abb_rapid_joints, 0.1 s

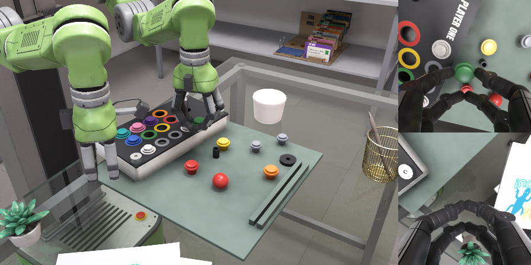R joints 7 -29 94 42 53 -140 90, 462 -248 113, -3 -2 -100, 73 -68 -1, 0, tips 18 -4 147, 18 6 147, -18 6 146, -18 -5 147. L joints -25 5 50 59 116 152 -24, 503 -3 99, 0 0 -100, 97 24 0, 26, tips 19 20 147, 18 -22 147, -18 -7 143, -18 7 143. Torso joints 655. Base. Camera 912 -600 551, -47 69 -55, 84 55 -2
T_ROB_R: MoveAbsJ [6.7,-28.7,94.4,42.0,52.7,-140.1,90.0], vmax, fine, tool0;
T_ROB_R: g_MoveTo 0.0;
T_ROB_R: Set_thumb [18.2,-4.4,146.6];
T_ROB_R: Set_index [18.4,6.4,147.1];
T_ROB_R: Set_middle [-18.4,6.1,146.4];
T_ROB_R: Set_ring [-18.4,-4.8,146.6];
T_ROB_L: MoveAbsJ [-25.4,4.8,50.4,59.4,116.4,152.0,-24.5], vmax, fine, tool0;
T_ROB_L: g_MoveTo 26.4;
T_ROB_L: Set_thumb [18.7,20.4,147.0];
T_ROB_L: Set_index [18.4,-22.0,147.1];
T_ROB_L: Set_middle [-18.4,-6.9,142.7];
T_ROB_L: Set_ring [-18.4,7.0,142.5];
Set_torso [655.2];
Set_base [0.0,0.0,0.0];

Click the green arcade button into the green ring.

T_ROB_R: MoveAbsJ [6.6,-28.7,94.1,42.2,52.5,-139.9,89.9], vmax, fine, tool0;
T_ROB_R: Set_thumb [18.3,5.5,142.0];
T_ROB_R: Set_index [18.4,-8.4,139.9];
T_ROB_R: Set_middle [-18.4,-6.4,140.5];
T_ROB_R: Set_ring [-18.4,7.4,140.7];
T_ROB_L: MoveAbsJ [-27.6,1.9,50.6,64.0,110.6,159.0,-5.3], vmax, fine, tool0;
T_ROB_L: g_MoveTo 10.8;
T_ROB_L: Set_thumb [18.7,8.3,142.9];
T_ROB_L: Set_index [18.4,-4.6,141.2];
T_ROB_L: Set_middle [-18.4,-5.7,142.5];
T_ROB_L: Set_ring [-18.4,5.6,142.1];
Set_torso [656.4];
